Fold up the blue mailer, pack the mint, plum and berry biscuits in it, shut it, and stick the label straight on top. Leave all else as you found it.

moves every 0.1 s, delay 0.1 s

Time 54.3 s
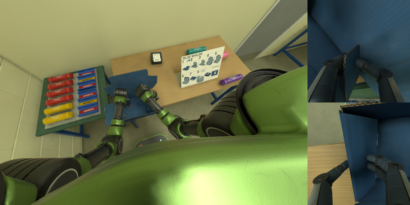C566 R496708343501600501404501472039t500471645i512527646m488527646e538655274 L438719344507593537452536420000t500500638i512487647m488488646e444654251

R501517500501500497500t500502500i500500501
R501522500501500496500t500505499i500496500m500497500
R501523500501501496500t500505499
R501523500501501496500
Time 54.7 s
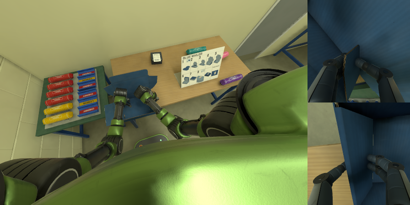C566 R497714343505600502404505472036t500473645i512526646m488526646e536655275 L438719344507593537452536420000t500500638i512487647m488488646e444654251

R502520500501501496500t500505499i500497500m500497500
Rt500506499i500497500m500496500
R502507500501500499500t500506499i500496500m500495500 Lt500491495i500519491m500513495
R502503499t500507498i500495499m500495499
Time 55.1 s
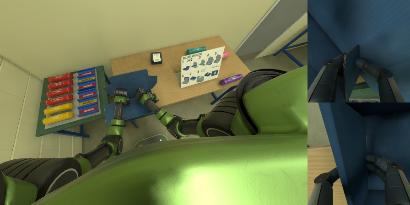C566 R497719343509600502404509473030t500476644i512523646m488523646e535654276 L438719344507593537452536420000t500499638i512487647m488488646e444654251

R502502499t500507498i500495499m500495499
R502501499t500508498i500495499m500495499
R503501499t500508498i500494499m500494499
R503501499t500509498m500493498
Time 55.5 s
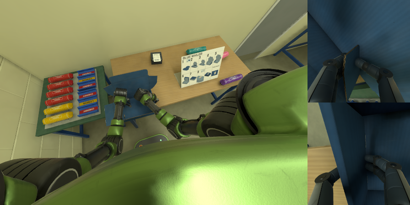C566 R498719343509600503404509473027t500478644i512522646m488522646e536654276 L438719344507593537452536420000t500499637i512487647m488488646e444654251

R503501499t500509498i500492498m500492498
R504501499t500510498i500491498m500490498
Rt500510497i500490497m500490497
R504501499
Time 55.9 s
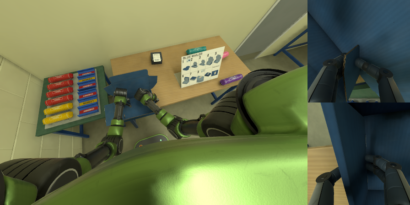C566 R498719343508600503404509473025t500480644i512522646m488522646e536654275 L438719344507593537452536420000t500499637i512487647m488488646e444654251

R504501499t500511496i500487496m500487496
R505501499
R505501499499500502500t500513496i500486496m500486496 Lt500494497i500517492m500511496
R505501500498500506500 Lt500495499i500515493m500509497
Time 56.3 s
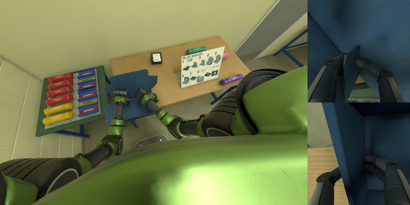C566 R499719343508600503404508473024t500481644i512522646m488522646e537655275 L438719344507593537452536420000t500499637i512487647m488488647e444654251

R505501500497500509500t500514495i500485495m500484495 L500502499t500497499i500509496m500505498
R506501500497500511500 Lt500499500i500501500m500501500
R506501500496500512500t500513495i500482494m500482494 L500501500t500501500i500499500m500499500
R505500500496500513500 Lt500503500i500498500m500498500
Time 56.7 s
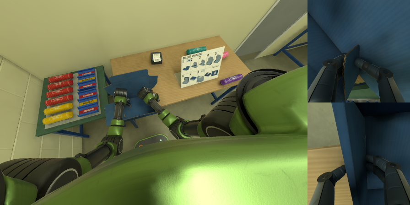C566 R500719344496600499404496473021t500484643i512522646m488522646e540655273 L438719343507593537452535420000t500500637i512485648m488486647e444654251

R505500500496500513500t500513495i500480493m500480492 L500500500t500501500i500500499m500501499
R504500500496500513500t500514495m500481492 Lt500502500i500499499m500499499
R503499499497500511500 L501498499t500504501i500497500m500497500
R502499499
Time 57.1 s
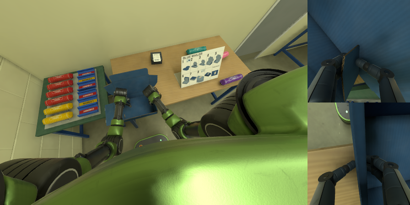C566 R501720343482598495405481474010t500488641i512515645m488515644e543656270 L438719343507593536452535420001t500502638i512484647m488485647e444654251

R500499499500500504500t500511497i500485494m500485494 Lt500504501
Ri500488496m500488496 L500500499m500499500
Rt500510497
Rt500511496i500487495m500487495
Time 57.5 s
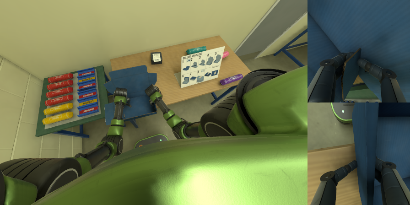C566 R501720343478597494406478474004t500490642i512511644m488511644e544656270 L438719343507593536452535420007t500506639i512482647m488483647e444654251

Rt500512496
Lt500499499
R501499498i500486494m500486494
hold
Rt500512495i500484493m500485493 Lt500499500
Lt500499500
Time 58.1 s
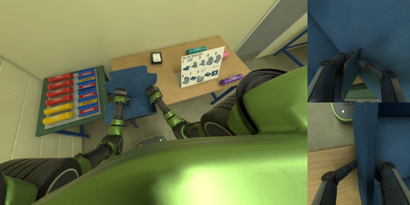C566 R501719343479598495406478474004t500490642i512512645m488511645e544656269 L438719343507593536452535420006t500506638i512482647m488483647e444654251

Lt500498500
hold
L500498499t500503501i500498500m500498500
L502488501501501498500t500510505
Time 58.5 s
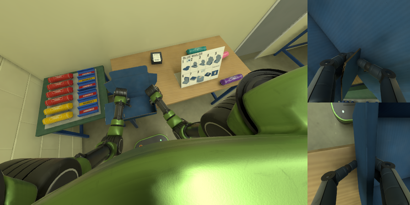C566 R501719343479598494406478474004t500490642i512511645m488511644e544656269 L438719343507593536452535420006t500505638i512482647m488482647e444654251

L503475503502503496500t500516507i500498500m500497500
L504468504504507494500t500519507i500498500m500497500
L504468503507510492500t500518505i500498500
L504478501511516491500t500507501i500497500m500497500
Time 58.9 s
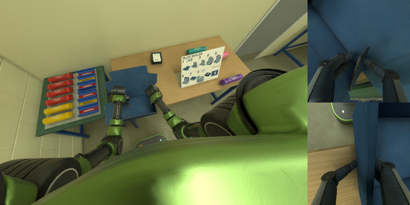C566 R501719343479598494406478474004t500490642i512511645m488511644e544656269 L439710345515591539449541424029t500525646i512479647m488479647e443654250

L503488498516521491500t500501499i500497499m500497500
L502495497519525491500
L501498496520527491500t500499499i500497500m500497500
L501499496520527491500
